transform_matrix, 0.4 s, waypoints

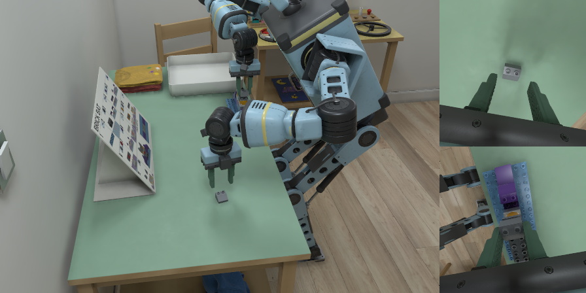R 298 5 124, 0 0 -100, 100 3 0, 31. L 445 468 69, 0 0 -100, -98 -21 0, 48. Base. Camera 559 1457 893, -9 -81 -57, -99 12 -1
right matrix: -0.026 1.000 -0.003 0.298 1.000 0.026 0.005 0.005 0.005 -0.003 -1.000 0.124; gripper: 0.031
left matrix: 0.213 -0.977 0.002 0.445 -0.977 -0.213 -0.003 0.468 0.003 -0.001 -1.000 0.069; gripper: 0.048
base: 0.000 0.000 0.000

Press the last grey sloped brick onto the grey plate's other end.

right matrix: -0.026 1.000 -0.003 0.298 1.000 0.026 0.004 0.004 0.005 -0.003 -1.000 0.124; gripper: 0.000
left matrix: 0.226 -0.974 0.006 0.447 -0.974 -0.226 0.001 0.473 0.000 -0.006 -1.000 0.054
